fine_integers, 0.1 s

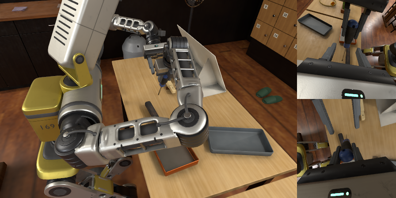R 369 93 251, -4 42 -91, 99 11 1, 33. L 367 157 251, 8 -82 -57, -99 -10 0, 62. Base. Camera 177 -550 732, 14 73 -67, 98 -18 1
36948,9322,25136,-18625,-20761,-4200,3275,36722,15697,25146,17359,-15688,9052,6192,0,0,0

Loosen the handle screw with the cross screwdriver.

36554,7859,24974,-18903,-21458,-3469,0,36036,15922,23946,17521,-15559,9138,6192,-13,3,1
